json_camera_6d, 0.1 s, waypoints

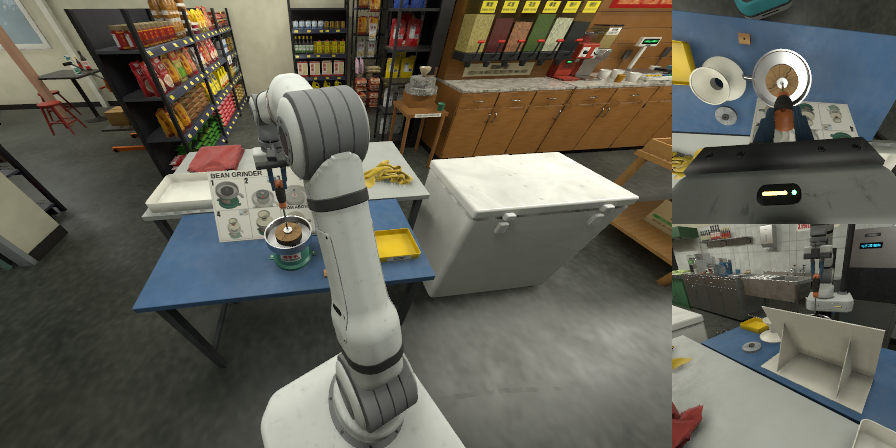R -179 -122 729, -3 73 68, -96 18 -23, 24. Camera 1558, 0 -73 -68
{"arm": {"position": [-0.179, -0.122, 0.729], "rotation": [0.295, 0.657, -0.694, -0.955, 0.182, -0.234], "gripper": 0.024}}

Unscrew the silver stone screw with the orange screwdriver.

{"arm": {"position": [-0.179, -0.118, 0.737], "rotation": [0.669, 0.513, -0.538, -0.743, 0.438, -0.507], "gripper": 0.014}}
